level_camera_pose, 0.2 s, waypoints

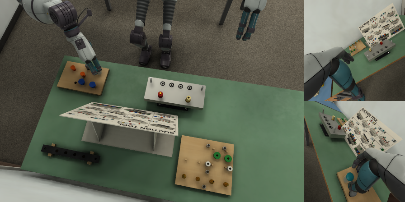R -305 876 530, 0 100 0, 42 0 -91, 52, tips 21 22 153, 33 94 154, 9 94 154. L 326 663 580, 0 100 0, 19 0 98, 119, tips 21 14 152, 30 -130 154, 6 -130 154. Base. Camera 1772, -3 93 36, 100 3 0
R424719382500600500542500409052t500500500i500500500m500500500 L582666395500600500519500598119t500500500i500500500m500500500 B500500500

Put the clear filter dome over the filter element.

R424721382500600500542500409051i500499500m500499500
